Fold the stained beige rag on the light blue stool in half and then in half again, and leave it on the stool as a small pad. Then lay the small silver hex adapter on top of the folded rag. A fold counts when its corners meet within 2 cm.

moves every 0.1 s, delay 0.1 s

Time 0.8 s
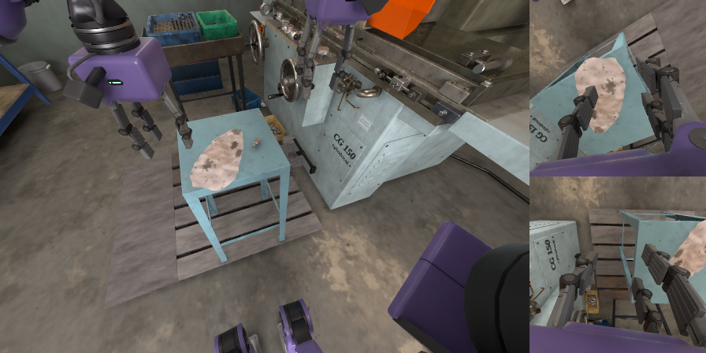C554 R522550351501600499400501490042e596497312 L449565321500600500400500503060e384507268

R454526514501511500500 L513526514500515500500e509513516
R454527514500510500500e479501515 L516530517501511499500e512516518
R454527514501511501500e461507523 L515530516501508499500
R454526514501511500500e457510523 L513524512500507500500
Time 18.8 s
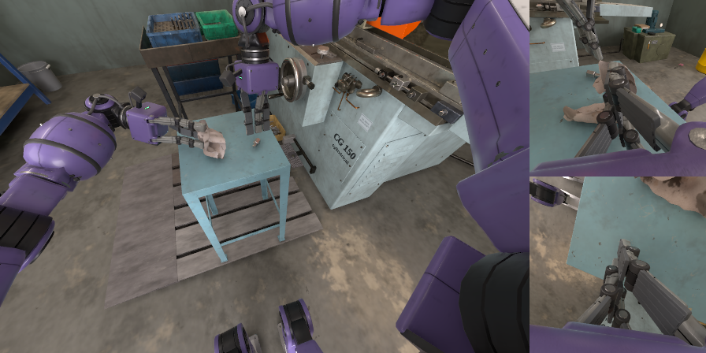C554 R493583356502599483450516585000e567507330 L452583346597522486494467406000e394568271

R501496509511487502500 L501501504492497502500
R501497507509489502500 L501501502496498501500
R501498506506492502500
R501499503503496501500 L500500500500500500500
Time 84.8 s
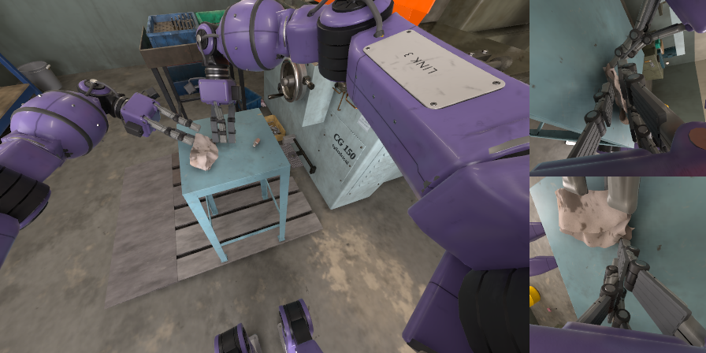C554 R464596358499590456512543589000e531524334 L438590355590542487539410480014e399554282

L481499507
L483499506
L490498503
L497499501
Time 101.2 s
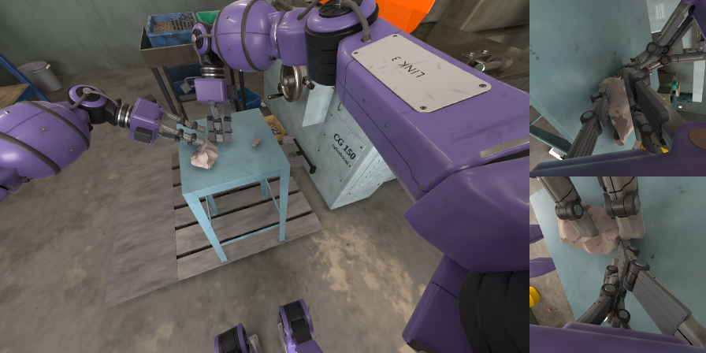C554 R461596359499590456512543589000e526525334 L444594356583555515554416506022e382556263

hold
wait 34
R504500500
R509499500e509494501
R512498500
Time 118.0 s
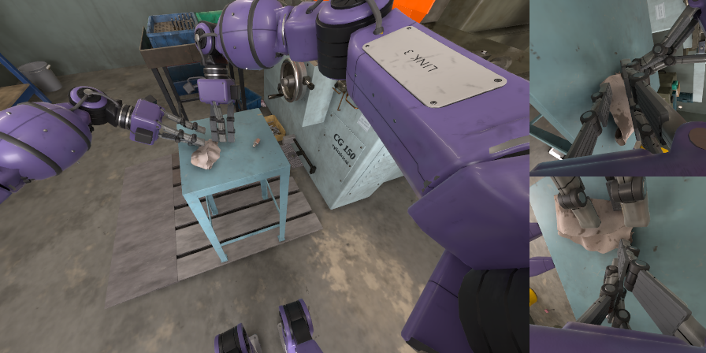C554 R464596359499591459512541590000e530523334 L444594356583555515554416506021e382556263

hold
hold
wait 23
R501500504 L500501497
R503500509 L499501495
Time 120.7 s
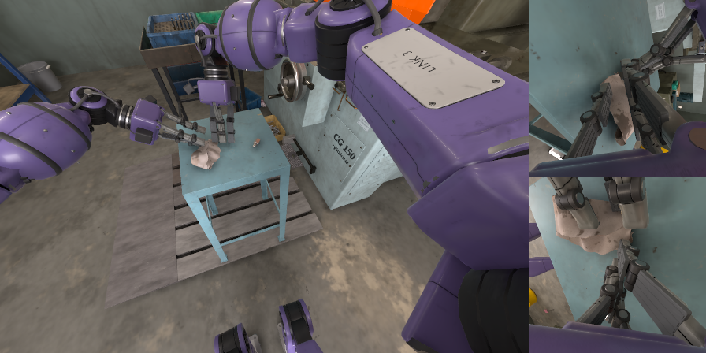C554 R464596359499591459512541590000e530524334 L444594356583555515554416506021e382556263

R503500510 L499500494
R503501510 L499500494
R503501510 L498500494
R503500511 L499500494
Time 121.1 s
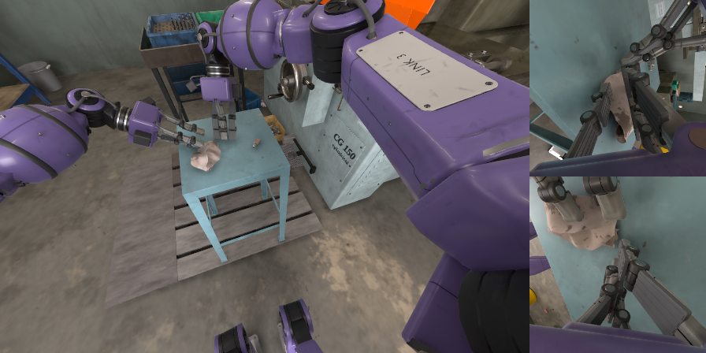C554 R465596363499591459512541590000e527525334 L443594353582555515554416506021e380556260

R503500511 L499500494
R503500509 L499501494
R501500505 L499501496
R500500502
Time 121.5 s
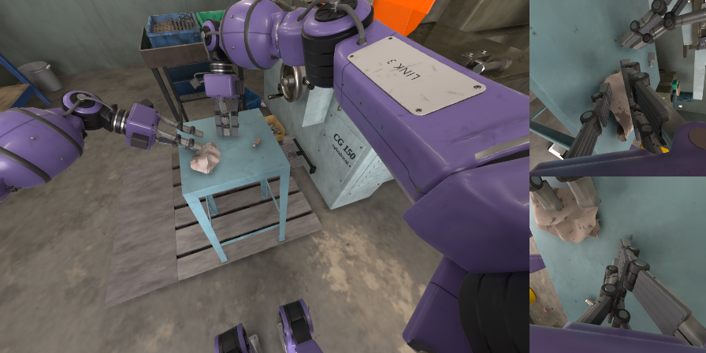C554 R466596368499591459512541590000e525526333 L443595350582555515554416506021e379556258

hold
hold
hold
hold
hold
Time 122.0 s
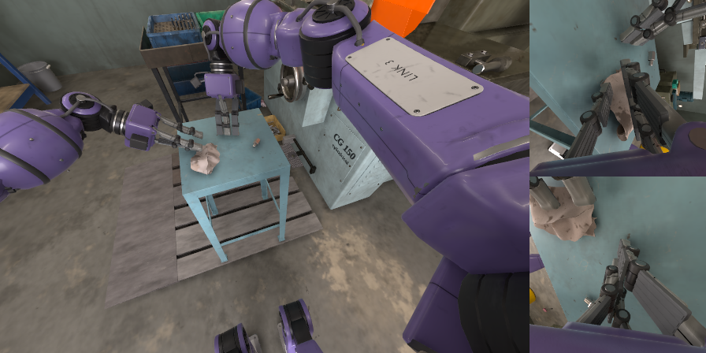C554 R466596368499591459512541590000e525526333 L443595350583555515554416506021e379556258

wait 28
R499498490499504500500
R498495479499507500500
R499493476499508500500
R498494477498507501500
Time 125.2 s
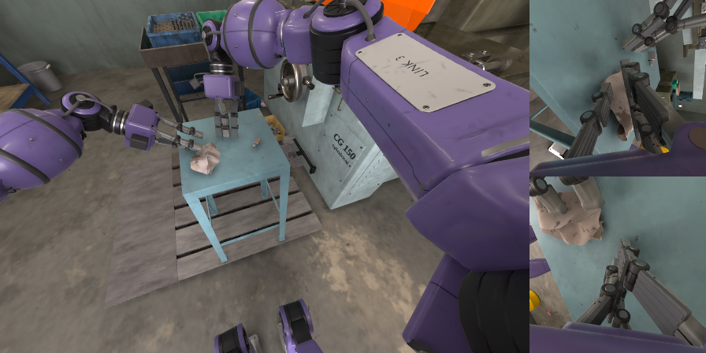C554 R465595361496591458519542589000e533523335 L443594350583555515554416506021e379556258

R497498481498504501500
R496502485
R497505491
R499507496
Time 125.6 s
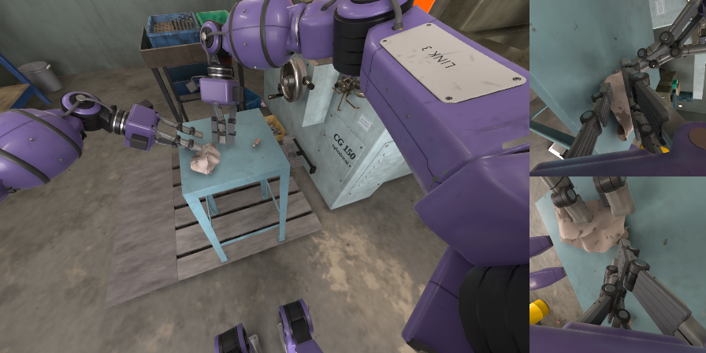C554 R464595354494590457522543588000e537522335 L443595350583555515554416506021e379556258

R500505499
R500502500
hold
hold
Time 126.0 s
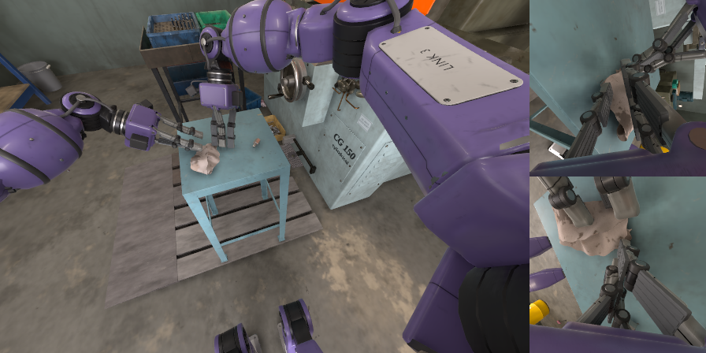C554 R464596354494590457522544587000e537523335 L443595350583555515554416506021e379556258

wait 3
R500501500
R500502500
hold
R500501499
hold
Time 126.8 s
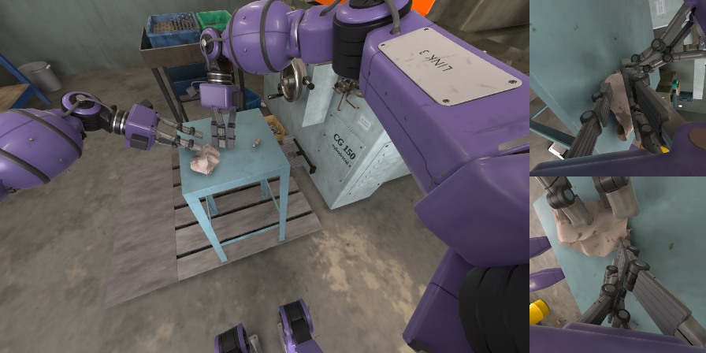C554 R464597354494590457522544587000e537523335 L443595350583555515554416506021e379556258

R500501500
hold
hold
hold
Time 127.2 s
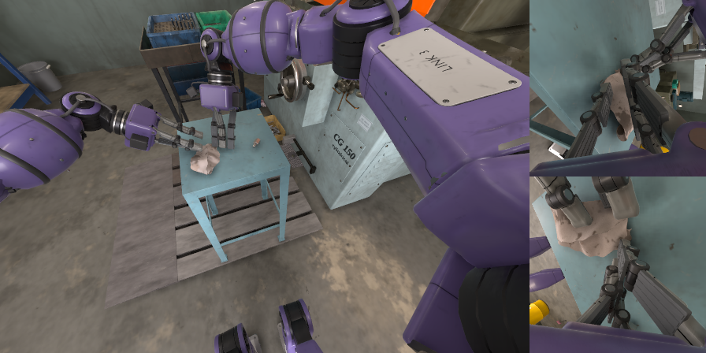C554 R464597354494590457522544587000e537523335 L443595350583555515554416506021e379556258

hold
R500501499
hold
R500501499
R500502500
R500502500
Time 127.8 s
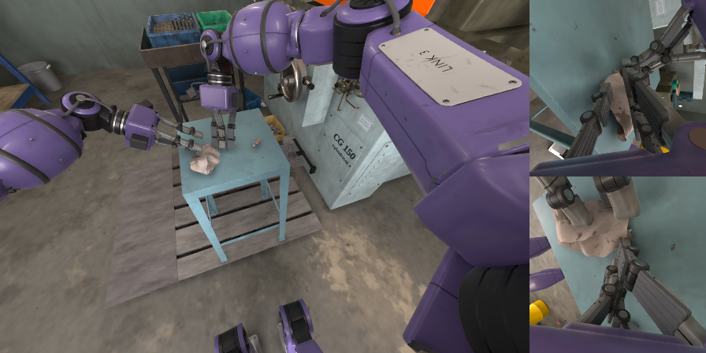C554 R464597353493590457522543587000e537524335 L443594350583555515554416506021e379556258

hold
R500502499
hold
hold
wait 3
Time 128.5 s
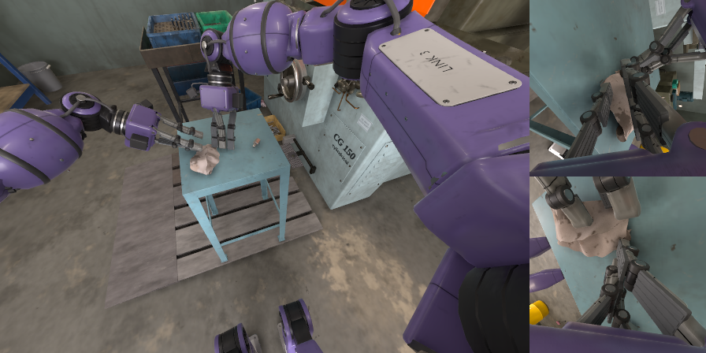C554 R464597353493590457522544587000e537524335 L443595350583555515554416506021e379556258

R500503500
R500503501
R501502502
R501502504
R501503506
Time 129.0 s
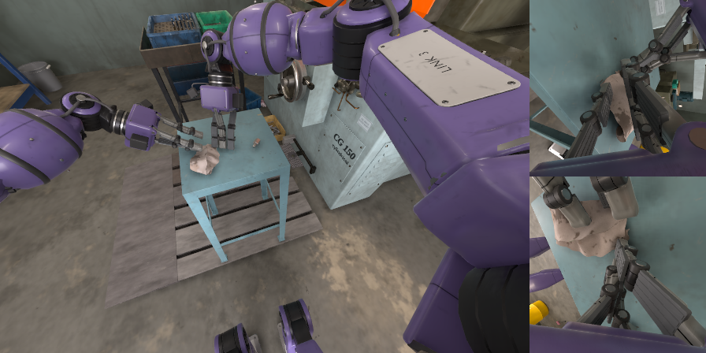C554 R464598354493590457522544587000e537524335 L443595350583555515554416506021e379556258

R501503507
R502504507
R502504506
R502505505
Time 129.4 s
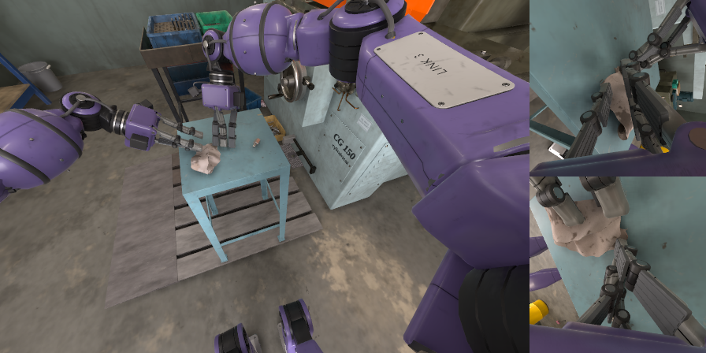C554 R465598356493590456521544587000e536525335 L443594350583555515554416506021e379556258

hold
hold
hold
hold
R501504502
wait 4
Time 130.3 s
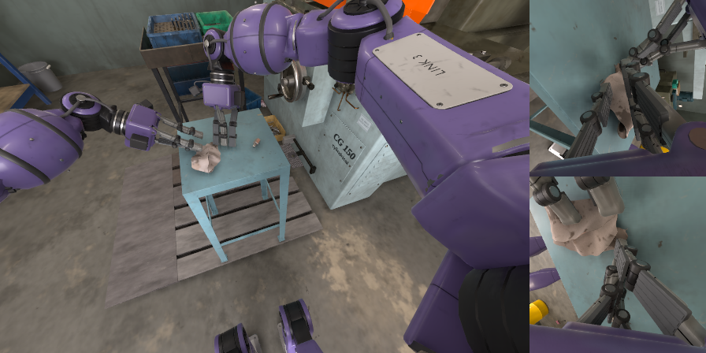C554 R465598357493590456521544587000e535525335 L443594350583555515554416506021e379556258

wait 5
R501503502
R501503504
R502503507
R503504510
R503505512
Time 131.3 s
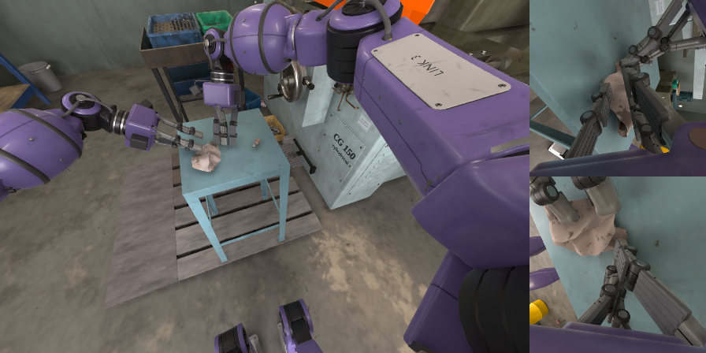C554 R465598359493590456521544587000e534526335 L443594350583555515554416506021e379556258

R503505513501501499500
R504506514
R504507515
R504507516
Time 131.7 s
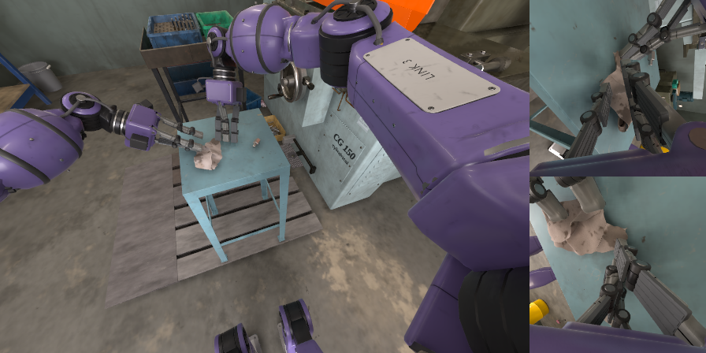C554 R466598363493589456521545587000e531527335 L443594350582555515554416506021e379556258

R504508514
R503508512
R503508509
hold
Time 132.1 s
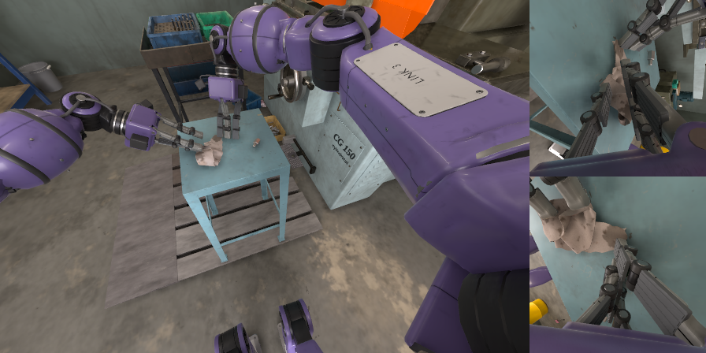C554 R467598367493589456521545587000e528529335 L443594350582555515554416506021e379556259

hold
hold
hold
R502508503
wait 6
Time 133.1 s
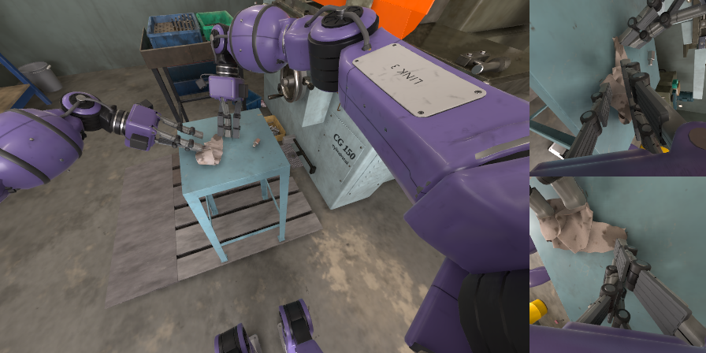C554 R467598368493590456521544587000e528528335 L443594350583555515554416506021e379556258

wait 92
R502507502 L498501499
R502506502 L497501496
L497500495
L497498495
L497491499499499503500
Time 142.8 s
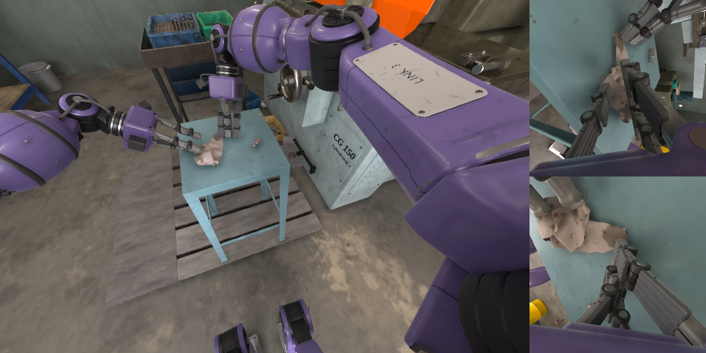C554 R467598367493590456522544587000e529528334 L442594348582555515554416506022e377555256

L498483502499500506500
L499480504499500506500
R502506502 L499484504499500505500
L499491503499500503500
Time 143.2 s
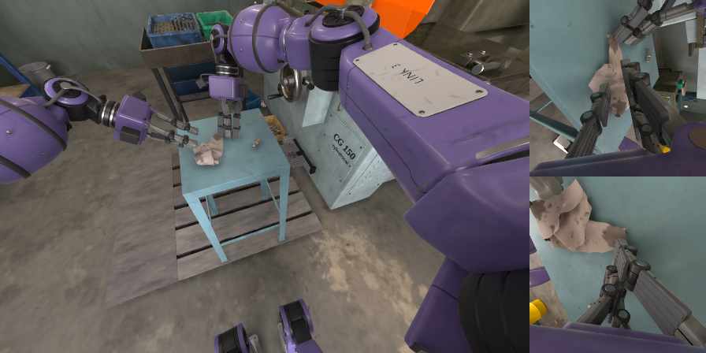C554 R467598367493590456522544587000e528528334 L441587349578561515560421508022e376549257

hold
hold
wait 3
L500501502
hold
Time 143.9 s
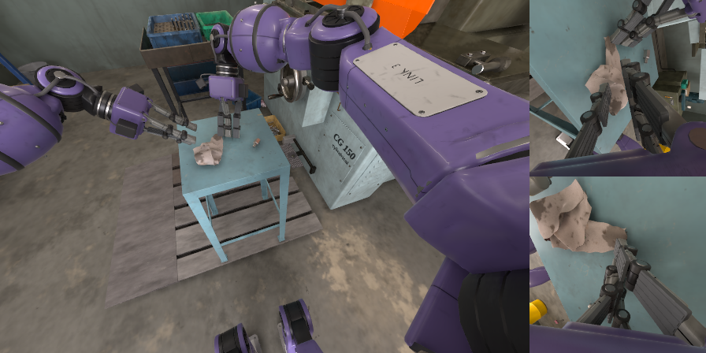C554 R467598368493590457522544587000e529528334 L441585349577562514562422508022e376548258

hold
hold
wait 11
R502497502 L502500507499500506530
R503488501501500499500 L504498513498500512500
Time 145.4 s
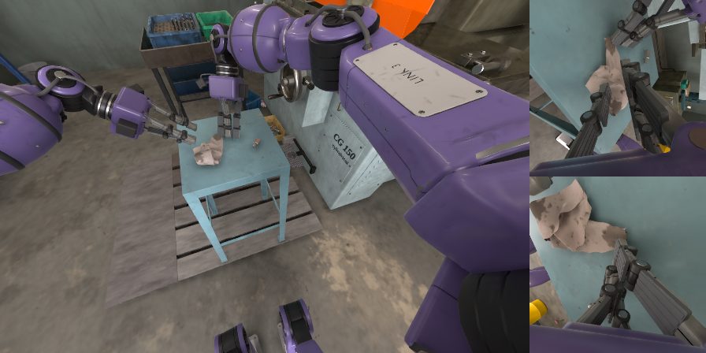C554 R467597368493590457522544587000e529528334 L441586350575565514564424509022e377547259

R507482498502499502500 L506496518497501516500
R514483494504498505500 L506496519496500518500
R525485491507498508500 L507497519496500518500
R535487488510497511500 L508498518496500518500
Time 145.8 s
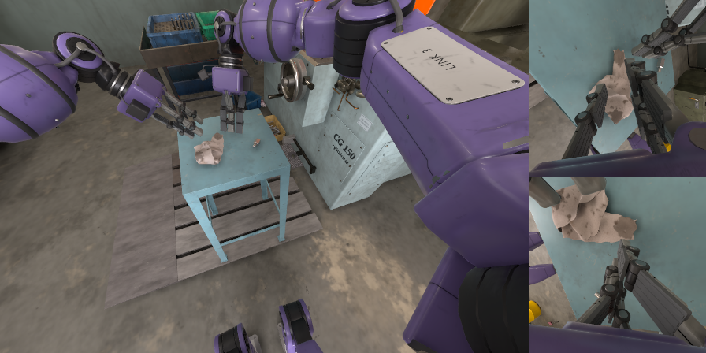C554 R475590365487593465516537591000e545521335 L444584359554584508583445512052e385539272

R540487485511496513500 L510500515497500519500
R540487483511495514500 L512502512497500519500
R533489486509496511500 L513506510497500519500
R524492490506497508500 L515508509498501520500e529483524
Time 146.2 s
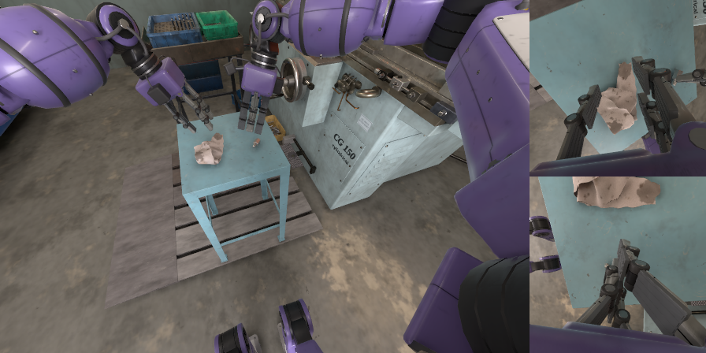C554 R489585359473594477506525597000e576515328 L448585364532595504594468514052e396531284

R513496495503498505500e522495489 L516509507498501519500e531484523
R505499498 L517509505498501519500
L514508504498501516500
L511507502498500512500
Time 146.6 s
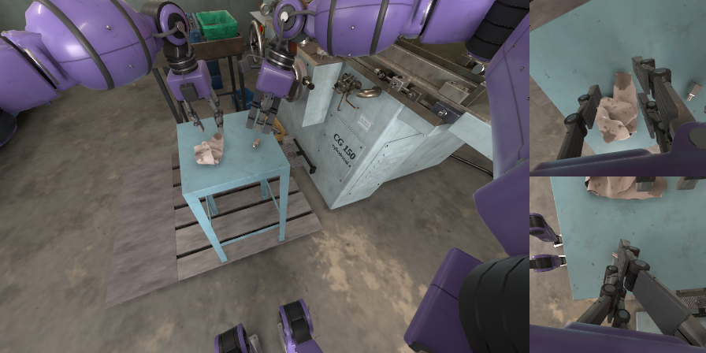C554 R493584357469593480503522597000e582514325 L456589366505600500599495513052e410526293

L505503502499500506500
L502501500
hold
hold
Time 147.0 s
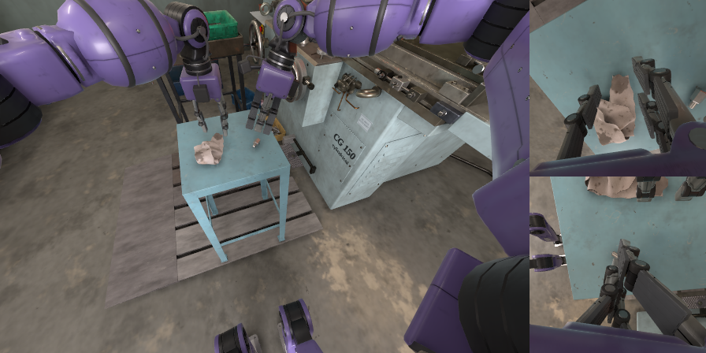C554 R493584357469593479503523597000e582514325 L457590366500600500599500513052e413526295

hold
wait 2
L500500499
hold
hold
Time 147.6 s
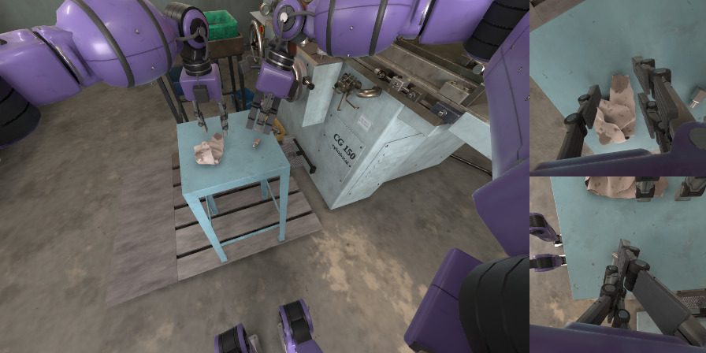C554 R493584357469593479503523597000e582514325 L457590366500600500599500513052e413526295

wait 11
L501506502
L502512504
L501512504
L500509503501500500500
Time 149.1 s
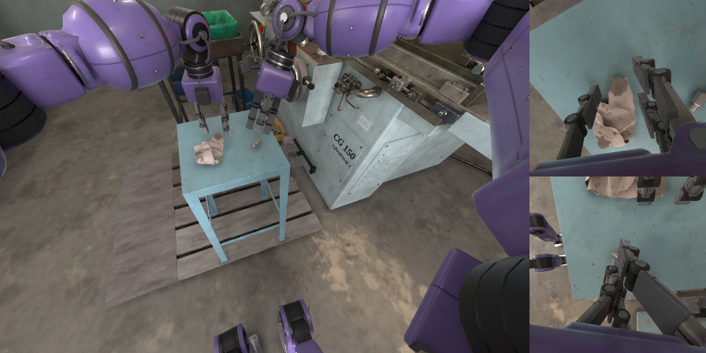C554 R493584357469593479503523597000e582514325 L458593367500600499599500513052e414528295

L500507501
L500506499
hold
L500502500
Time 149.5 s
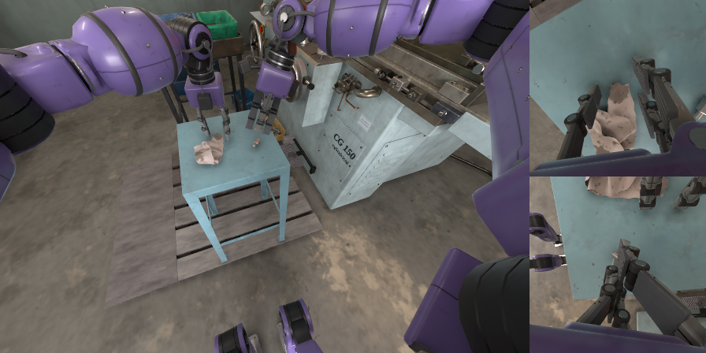C554 R493584357469593479503523597000e582514325 L458596367500600500599500513052e414529295

hold
L500500500
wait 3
L500499500
hold
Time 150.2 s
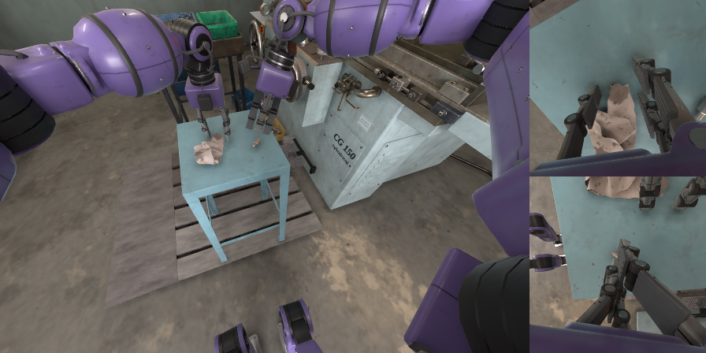C554 R493584357469593479503523597000e582514325 L458596367500600500599500513052e414529295

hold
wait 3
L500501500500500500460
L500501500500500500460
L500501500500500500460
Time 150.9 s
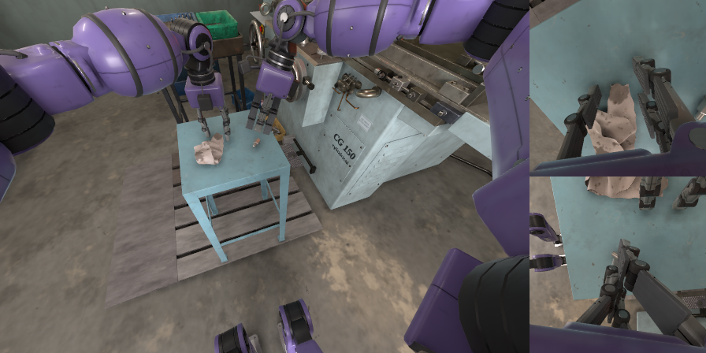C554 R493584357469593479503523597000e582514325 L458596367500600500599500513052e414529295

hold
hold
L500501500500500500460
hold
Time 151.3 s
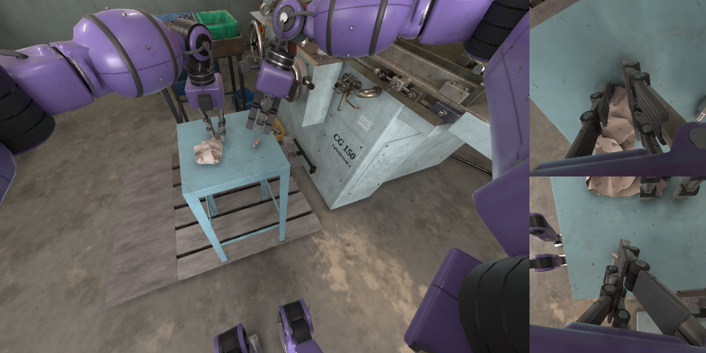C554 R493584357469593479503523597000e582514325 L457596368500600500599500513012e414529295

hold
hold
hold
hold
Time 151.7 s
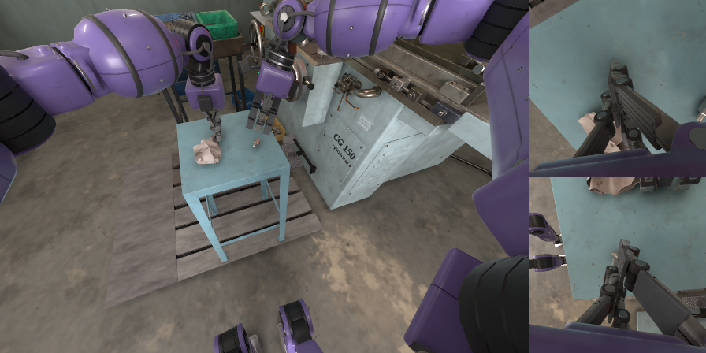C554 R493584357469593479503523597000e582514325 L457596368500600500599500513000e414529295

hold
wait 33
L500498500500500495500
L501496500501500489500
L500496499502501485500
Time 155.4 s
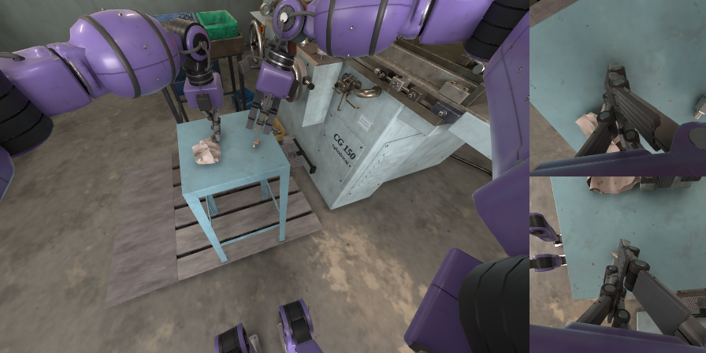C554 R493584357469593479503523597000e582514325 L458595367511599501599489513000e411530294

L500495498502502483500
L500497499502502481500
L500498499502501481500
R500500500 L500500499502501481500
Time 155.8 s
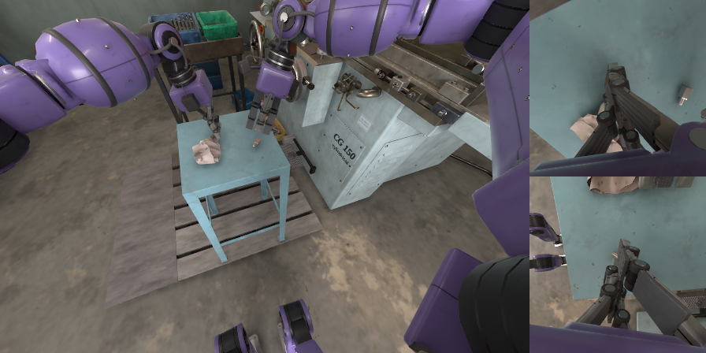C554 R493584357469593479503523597000e582514325 L458594367537593504592463510000e402536288

L500500499502502481500
L500501499501502482500
R499500500500500499500 L500502499501502482500
R496500502498500495500 L500502500502502481500
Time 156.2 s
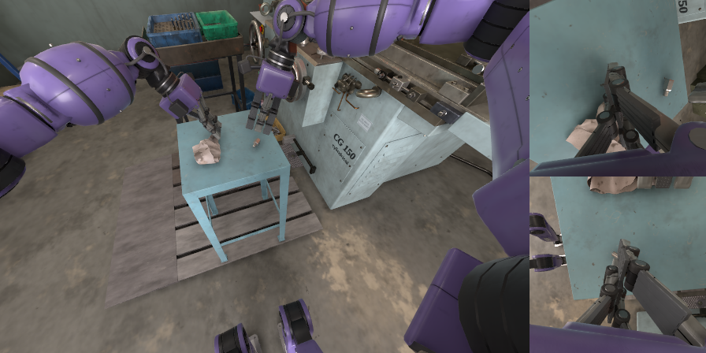C554 R493584357471593479503523597000e582514325 L458594366561579504579439506000e397544283

R491500503495500490500 L500502500502501481500
R486500504493500486500 L500503500501501481500
R483500504493500484500 L500504499501502481500
R481502504493500484500 L500504499501502482500
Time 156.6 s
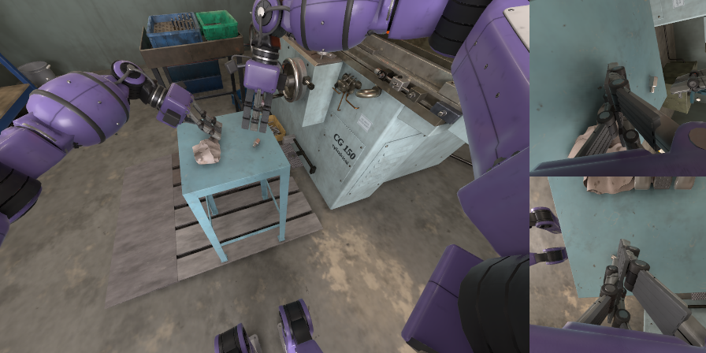C554 R488584359487595471508531595000e565514331 L458595366579561504561421503000e398554280

R479505503493499486500 L499503500501501483500
R477510501494499492500 L500502500500501485500
R478512499495500498500 L500502499500501489500
R487508499 L501501500
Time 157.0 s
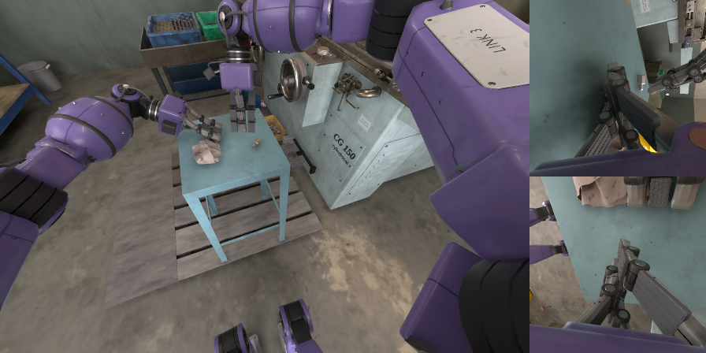C554 R477588359499592461512539591000e546518335 L457596366591541503541409501000e401562280

R495503499 L500501500500500499500
hold
R500500500 L501500500500500500500
hold
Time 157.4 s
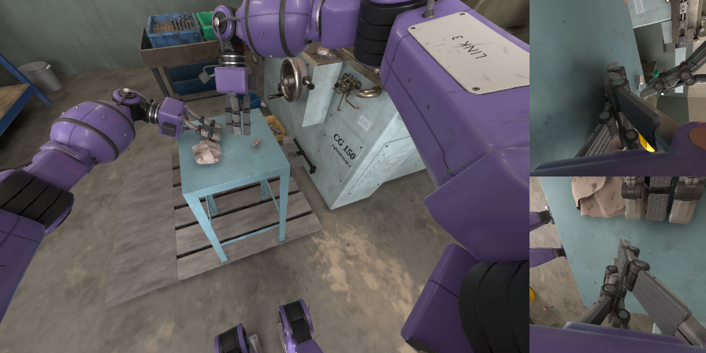C554 R477589359499592461512539591000e545519335 L458596366591541503541409501000e402562280

L500500500
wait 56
L500500500500500500522
L502496500
L503493500
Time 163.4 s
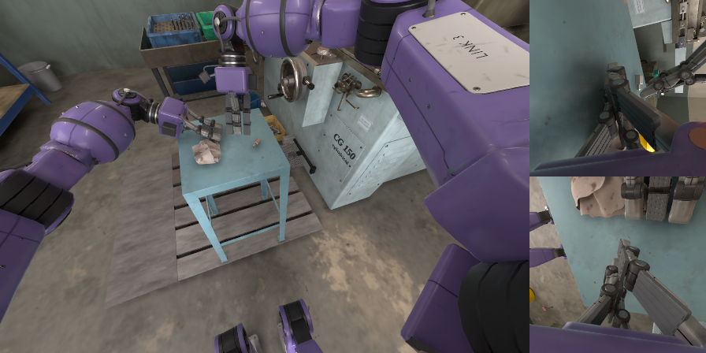C554 R477589359499592461512539591000e545519335 L458596366591541503541409501000e401562280

L503494500
hold
hold
hold
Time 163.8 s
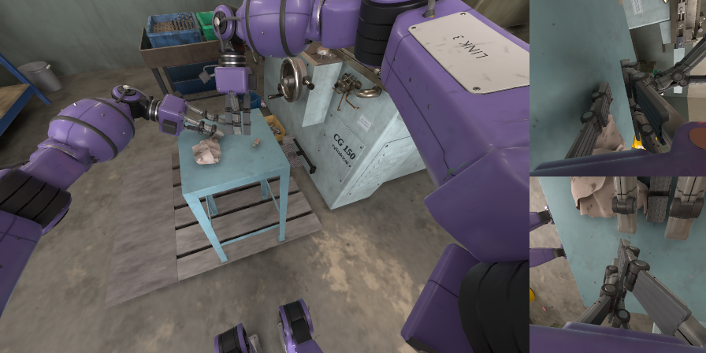C554 R477589359499592461512539591000e545519335 L459594366591541503541409501022e401561280

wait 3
L500500501
L500499506
L499498511
L495496512
L489494510
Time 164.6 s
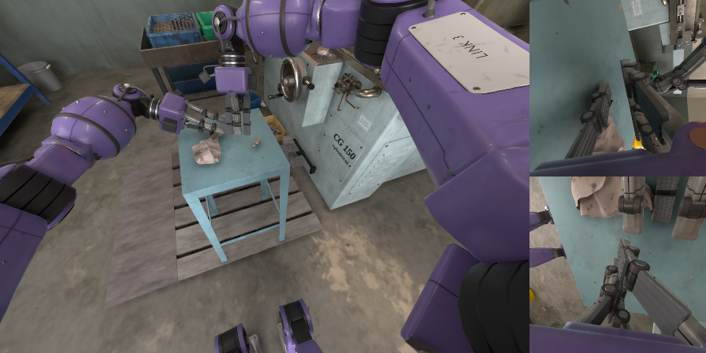C554 R477589359499592461512539591000e545519335 L457593370591541503541409501022e405559284

L482492507
L477491505
L478491504
L482493502
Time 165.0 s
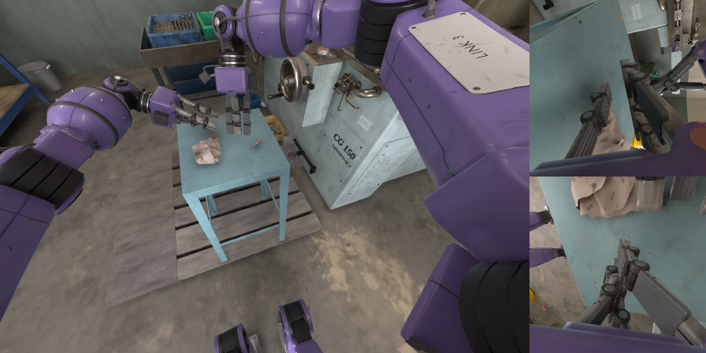C554 R477589359499592461512539591000e545519335 L450590372591541503541409501022e409554288

L490496501
hold
hold
hold
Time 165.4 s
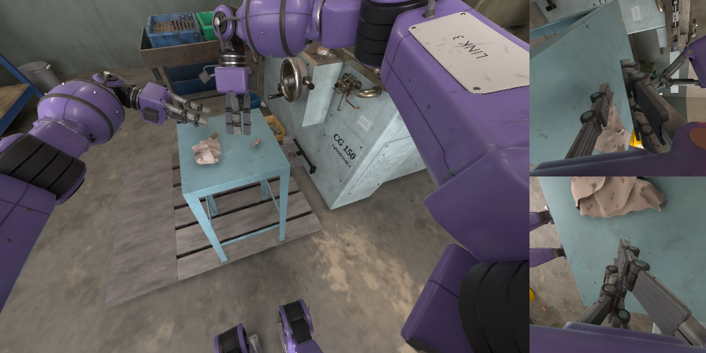C554 R477589359499592461512539591000e545519335 L446589373591541503541409501022e410552289

hold
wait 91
R493501502499500500500 L494497495500496503500
R485503503 L488494489500493506500
R479504503 L482492482501491507500
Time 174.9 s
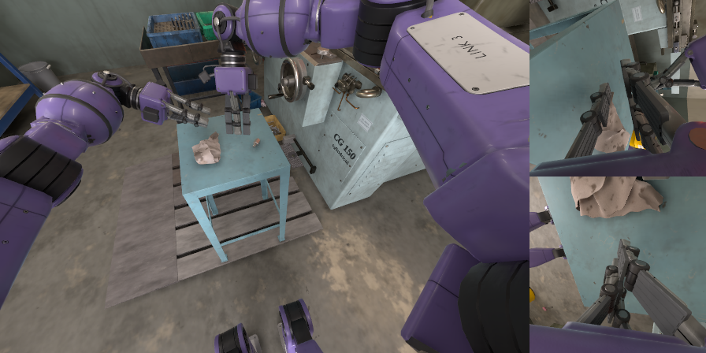C554 R475589360499592460512540591000e541520335 L444588371589544506544410503022e399554282

R478505504499500500500 L482490478501488509500
R481506504 L485493473501487508500
R484505502 L491500469500488504500
R489505502 L496506469500489500500
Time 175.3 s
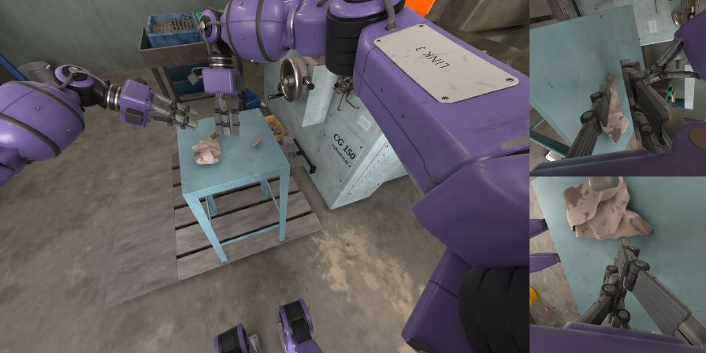C554 R465591362499591459512541590000e531523334 L438585360580555524554416512022e380553261

R493506502 L498507472500491499500
R494506502 L500505479500494499500
R495505502
R496506501 L500501498
